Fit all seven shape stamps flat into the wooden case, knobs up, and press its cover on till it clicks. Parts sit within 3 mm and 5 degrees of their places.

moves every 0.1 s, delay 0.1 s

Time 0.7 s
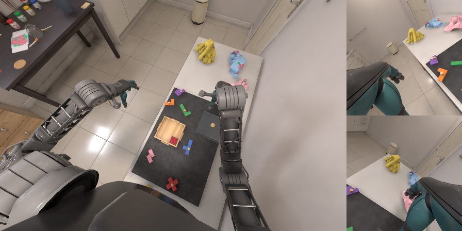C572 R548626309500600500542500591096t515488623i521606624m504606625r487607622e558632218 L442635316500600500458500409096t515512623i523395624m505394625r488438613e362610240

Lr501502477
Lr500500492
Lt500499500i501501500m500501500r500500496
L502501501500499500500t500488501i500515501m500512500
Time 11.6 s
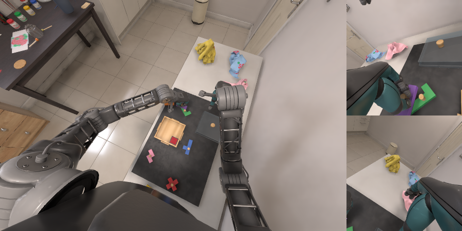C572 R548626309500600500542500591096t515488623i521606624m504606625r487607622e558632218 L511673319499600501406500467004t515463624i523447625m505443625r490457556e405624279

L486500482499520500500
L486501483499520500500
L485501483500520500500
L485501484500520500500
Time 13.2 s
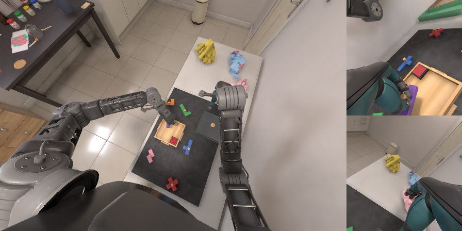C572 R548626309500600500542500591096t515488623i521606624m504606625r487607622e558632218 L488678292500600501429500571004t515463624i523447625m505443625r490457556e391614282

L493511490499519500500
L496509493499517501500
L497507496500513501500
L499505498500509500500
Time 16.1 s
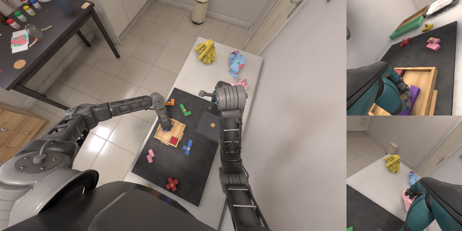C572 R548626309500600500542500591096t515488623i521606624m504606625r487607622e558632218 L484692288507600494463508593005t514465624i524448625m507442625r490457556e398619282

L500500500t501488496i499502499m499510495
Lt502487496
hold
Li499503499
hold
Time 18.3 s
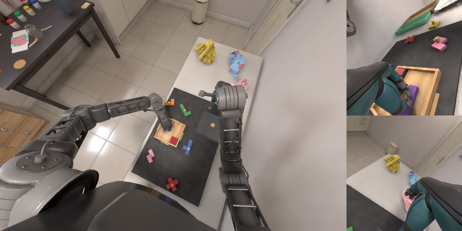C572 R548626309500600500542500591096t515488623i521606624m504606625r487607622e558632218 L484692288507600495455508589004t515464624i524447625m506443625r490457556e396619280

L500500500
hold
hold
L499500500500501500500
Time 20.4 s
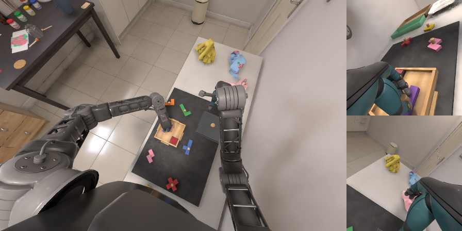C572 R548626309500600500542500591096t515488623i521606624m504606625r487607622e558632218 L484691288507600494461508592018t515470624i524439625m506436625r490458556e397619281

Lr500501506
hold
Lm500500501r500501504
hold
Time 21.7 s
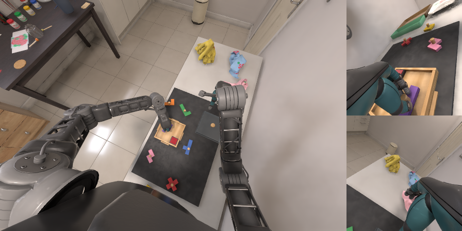C572 R548626309500600500542500591096t515488623i521606624m504606625r487607622e558632218 L484691288507600494461508592012t516467625i523440626m506441626r490460566e397619281

Lt500500499i500506500m500500499
Lt500500499i500507499
Lt500493498i500502499m500505498
Lt500490498r500499498
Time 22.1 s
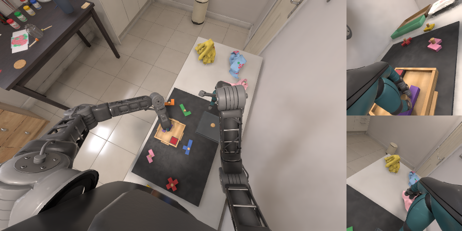C572 R548626309500600500542500591096t515488623i521606624m504606625r487607622e558632218 L484691288507600494461508592008t515467625i524446626m506442625r490460566e397619281

Lt501491498r500500497
Lt500493498
Lr500500497
Lt500494499
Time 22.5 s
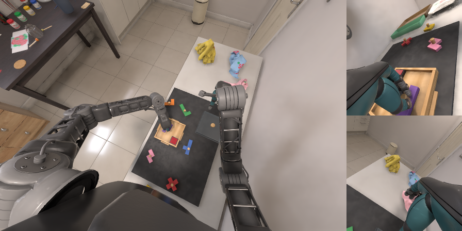C572 R548626309500600500542500591096t515488623i521606624m504606625r487607622e558632218 L484691288507600494461508592006t516465625i524446625m507442626r490460563e397619281

hold
hold
hold
L501500500500499500500
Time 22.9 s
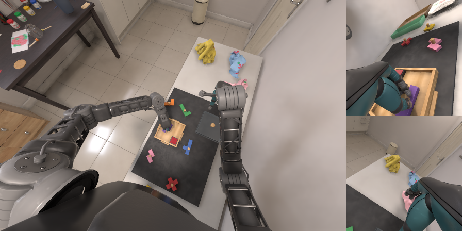C572 R548626309500600500542500591096t515488623i521606624m504606625r487607622e558632218 L484691288507600494461508592006t516465625i524445625m507442626r490459561e397619281

L501500500500498500500
L501499500500498500500
L500499500500498500500
hold
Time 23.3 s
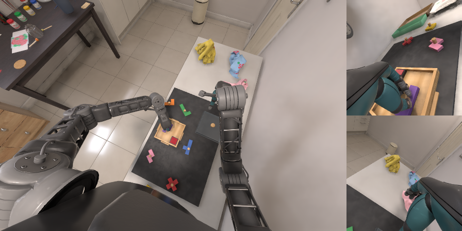C572 R548626309500600500542500591096t515488623i521606624m504606625r487607622e558632218 L484691288507600494459508591006t516465625i524445625m507442626r490459561e397619281

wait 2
L501500500
Lt500496499m500504499
L501500500t500499500m500501500
Lt500501500i500499500m500499500
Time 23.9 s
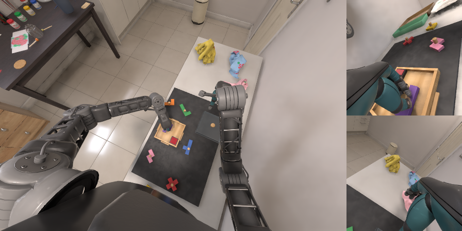C572 R548626309500600500542500591096t515488623i521606624m504606625r487607622e558632218 L484691288507600494459508591006t516465625i524445625m507442627r490459561e397619281

Lt500503500i500496500m500497500
Lt500505499i500494500m500495499
Lt500513499i500485500m500486499r500500502
Lt499509499i500488500m500490499r500500503
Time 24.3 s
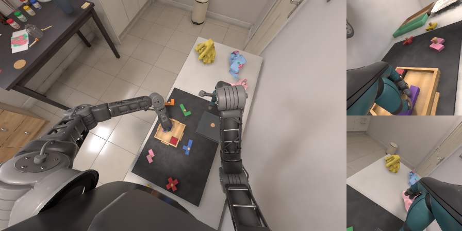C572 R548626309500600500542500591096t515488623i521606624m504606625r487607622e558632218 L484691288507600494459508591012t516468625i524442625m507439626r490459561e397619281

Lr500500504
Lm499500500
hold
hold
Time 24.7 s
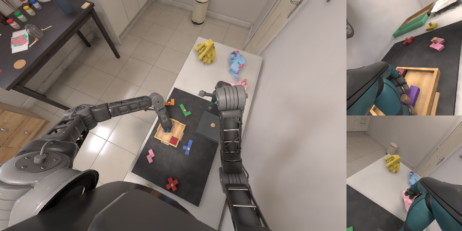C572 R548626309500600500542500591096t515488623i521606624m504606625r487607622e558632218 L484691288507600494459508591032t515477624i524430625m506429626r490460565e397619281

Lt500499500
Lr500500501
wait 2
L500497500t500502500i500498500m500499499
L501493501
L501486504i500499500m500499500
L501481507
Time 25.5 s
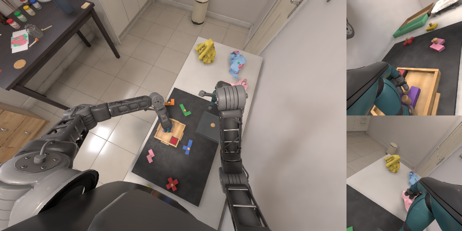C572 R548626309500600500542500591096t515488623i521606624m504606625r487607622e558632218 L485690288507600494459508591033t515477624i524429625m506429625r490459566e397619281

L501477514
L502475521501500501500
L504478531501499502500
L505484538501499502500
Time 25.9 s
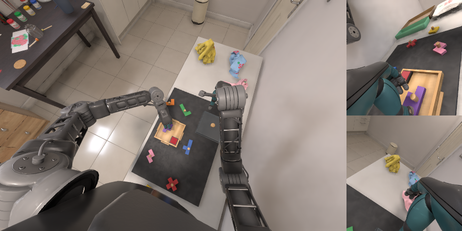C572 R548626309500600500542500591096t515488623i521606624m504606625r487607622e558632218 L485681293506600495459507591034t515478624i524429625m506429625r490459566e397616284

L505490541501500502500
L505494542502500502500
L505499542502500502500
L505504542502500502500
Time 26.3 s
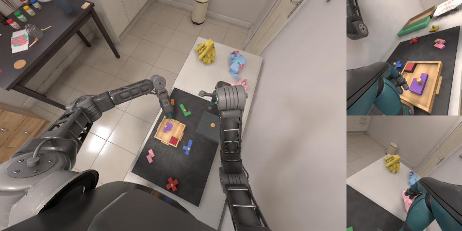C572 R548626309500600500542500591096t515488623i521606624m504606625r487607622e558632218 L487676309504600497458505591034t515478624i524429625m506429625r490459566e404614290

L505510540501500502500
L506516537502500502500
L505523530502500502500
L503528523
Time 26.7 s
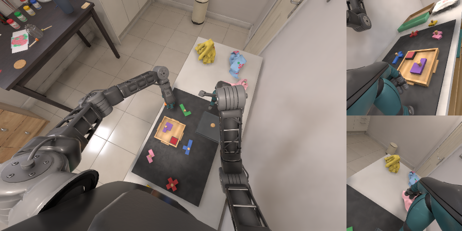C572 R548626309500600500542500591096t515488623i521606624m504606625r487607622e558632218 L489680326501600498458502591034t515478624i524429625m506429625r490459566e417612294

L501528515
L500524508501500501500
L500517503
L500511501
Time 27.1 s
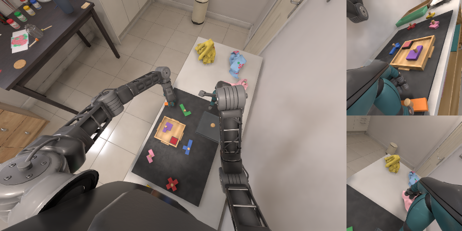C572 R548626309500600500542500591096t515488623i521606624m504606625r487607622e558632218 L490691332500600499458501591034t515478624i524429625m506429625r490459566e428613295

hold
L500502500
hold
hold
L500500501
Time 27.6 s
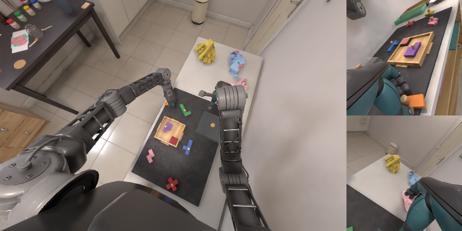C572 R548626309500600500542500591096t515488623i521606624m504606625r487607622e558632218 L490694333499600500458500591034t515478624i524429625m506429625r490459566e430613295

L500500502t500495500i500505500m500505500
L500499502
Li500505500m500505500
Lt500496500i500505500m500505500
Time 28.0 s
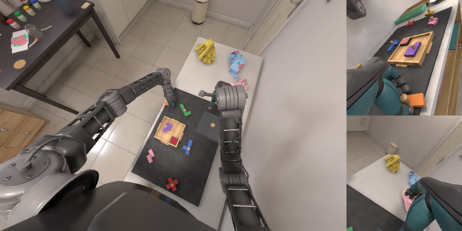C572 R548626309500600500542500591096t515488623i521606624m504606625r487607622e558632218 L490693333499600500458500591026t515474624i524433625m506433626r490459566e431613295

Li500505500m500505500
Lt500497500i500505500m500505500
Lt500496500i500505500m500506500
Li500505500m500505500
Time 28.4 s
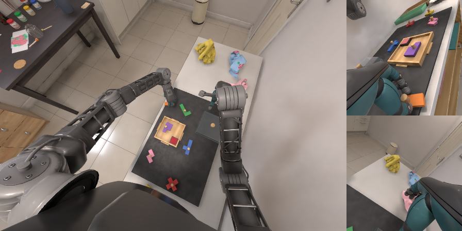C572 R548626309500600500542500591096t515488623i521606624m504606625r487607622e558632218 L490693333499600500458500591017t515471624i524439625m506439626r490459566e431613295

Lt500496500i500506500m500506500
Lt500496500i500506500m500506500
Lt500501500i500506500m500501499
Lt500498499i499501499m500502498
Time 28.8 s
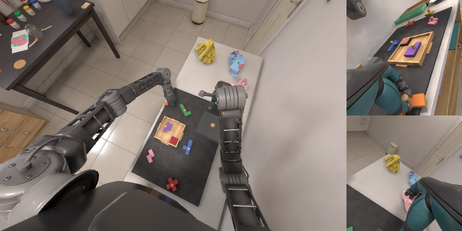C572 R548626309500600500542500591096t515488623i521606624m504606625r487607622e558632218 L490693333499600500458500591008t515468625i524445626m506445626r490459566e431613295

Lt500493498i499502499m500503498r500500498
Li499500499r500500497
Lt500494499m500502500
Li499502499r500500497
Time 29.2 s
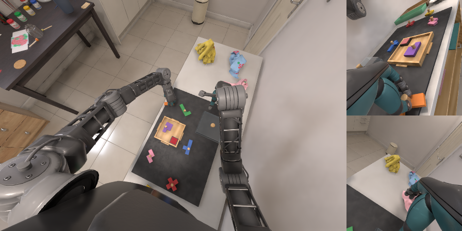C572 R548626309500600500542500591096t515488623i521606624m504606625r487607622e558632218 L490693333499600500458500591007t515467624i524445626m506445625r490459564e431613295

Lt500496499m500503499r500500497
hold
Lr500499498
hold
hold
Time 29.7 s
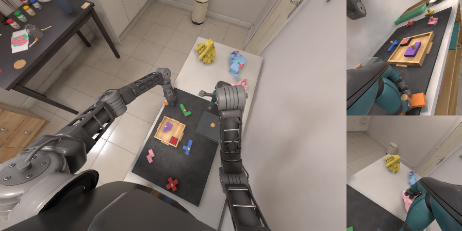C572 R548626309500600500542500591096t515488623i521606624m504606625r487607622e558632218 L490693333500600500458500591007t515467624i523445625m506445626r490458560e431613295

hold
L500499500
L500498500500498500500
L499496500500495500500
L499494500500491500500
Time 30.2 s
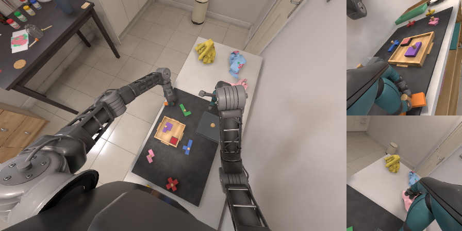C572 R548626309500600500542500591096t515488623i521606624m504606625r487607622e558632218 L490693333499600500456500590007t515467624i523445625m506445626r490458560e430613295

L499493501500488500500e481500500
L500492500500484500500e477500498
L500491500500482500500
L500489499500480499500
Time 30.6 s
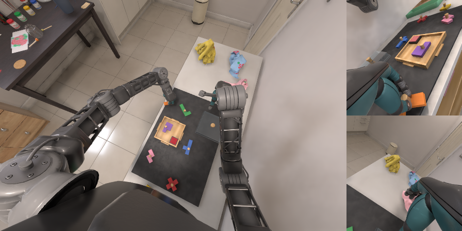C572 R548625310500600500542500591096t515488623i521606624m504606625r487607622e558632218 L490690333499600500440500580007t515467624i523445625m506445626r490458560e423613295

L500488498500480499500
L499486497500480500500
L500486497500481500500
L501485495500480500500
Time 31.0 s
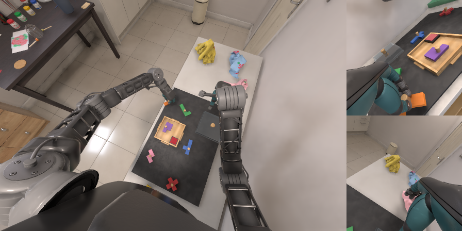C572 R548626309500600500542500591096t515488623i521606624m504606625r487607622e558632218 L490685332499600500420500560007t515467624i523445625m506445626r490458560e412614292

L501485493500480500500
L500486491500480499500
L500487490500481499500
L500488488500481500500
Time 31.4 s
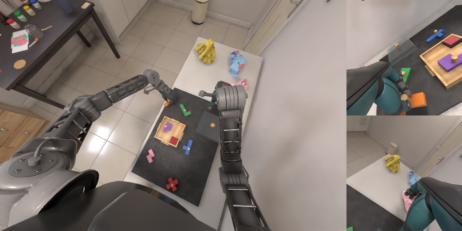C572 R548626309500600500542500591096t515488623i521606624m504606625r487607622e558632218 L490679330500600500407500536007t515467624i523445625m506445626r490458560e402614288

L500489487500480500500
L500491486500480499500t499494498i500502499r500500499
L499493485499480499500
L499495484499481500500t500493498m500504498r500499498e481495491
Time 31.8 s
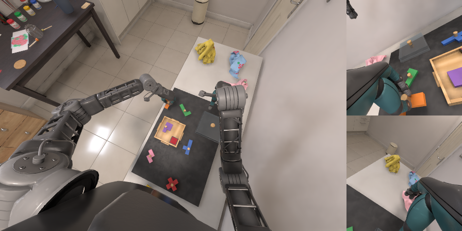C572 R548626309500600500542500591096t515488623i521606624m504606625r487607622e558632218 L490675324500600500400500509007t515466624i524445625m506445626r490458559e392613284

L500496484500481500500
L500497484500480500500
L500499483500480500500
L501500483500480500500
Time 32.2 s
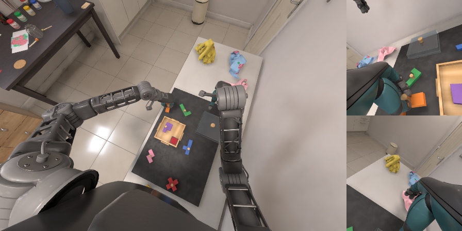C572 R548626309500600500542500591096t515488623i521606624m504606625r487607622e558632218 L490673318500600500402500481006t515466624i524445625m506445626r490457558e385612280

L501500483500480500500
L501500483500480500500
L501501483500480500500
L501501484500480500500
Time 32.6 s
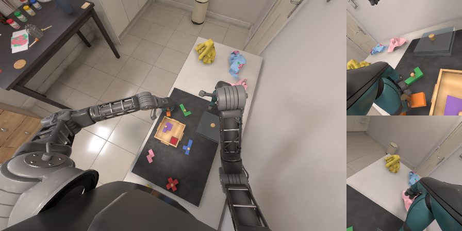C572 R548626309500600500542500591096t515488623i521606624m504606625r487607622e558632218 L490673311500600500411500455006t515466624i524445625m506445626r490457558e382615273

L501502484500480500500
L501503484500480500500
L501505484500480500500
L500507485500481500500
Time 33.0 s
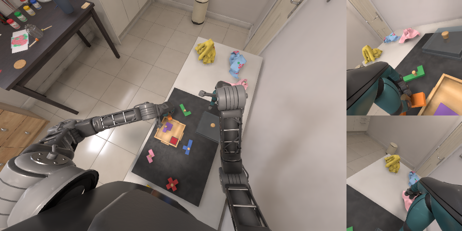C572 R548626309500600500542500591096t515488623i521606624m504606625r487607622e558632218 L490674304501600500427500432006t515466624i524445625m506445626r490457558e384622265

L500509486500481500500
L499511491500480500500
L500514496500480501500
L500515499500480501500
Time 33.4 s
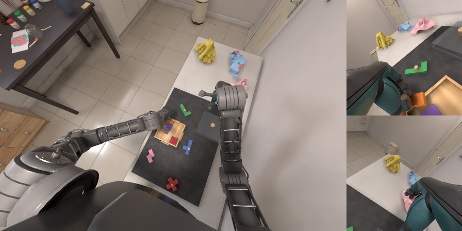C572 R548626309500600500542500591096t515488623i521606624m504606625r487607622e558632218 L490678300501600499449500414006t515466624i524445625m506445626r490457558e388629255

L500514500500481500500
L499512500501481500500
L499510500501481500500e519511487
L501509500500482501500
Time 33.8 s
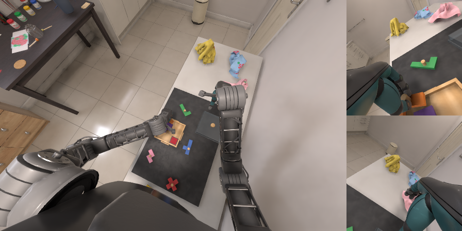C572 R548626309500600500542500591096t515488623i521606624m504606625r487607622e558632218 L490683300501600500474500403006t515466624i524445625m506445626r490457558e395635247

L501508501500485500500
L501506501500489500500
L499505500500494500500
L500503500500497501500
